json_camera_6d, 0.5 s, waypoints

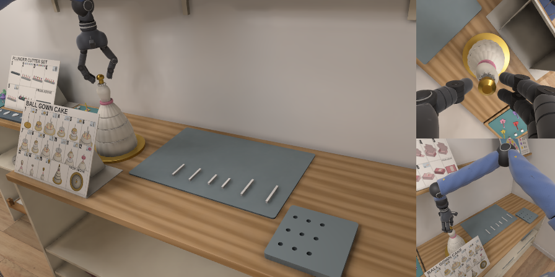R -419 -246 1458, 9 87 49, -96 20 -17, 42, tips 0 -33 176, 15 32 178, -15 32 178. Base. Camera 788, -10 -87 -49
{"arm": {"position": [-0.419, -0.246, 1.458], "rotation": [0.246, 0.459, -0.854, -0.965, 0.201, -0.170], "gripper": 0.042, "thumb": [0.000, -0.033, 0.176], "index": [0.015, 0.032, 0.178], "middle": [-0.015, 0.032, 0.178]}, "base": [0.000, 0.000, 0.000]}

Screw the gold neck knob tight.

{"arm": {"position": [-0.422, -0.248, 1.461], "rotation": [0.946, 0.081, -0.315, -0.313, 0.496, -0.810], "gripper": 0.042, "thumb": [0.000, -0.033, 0.177], "index": [0.015, 0.032, 0.178], "middle": [-0.015, 0.031, 0.178]}, "base": [0.000, 0.000, 0.000]}
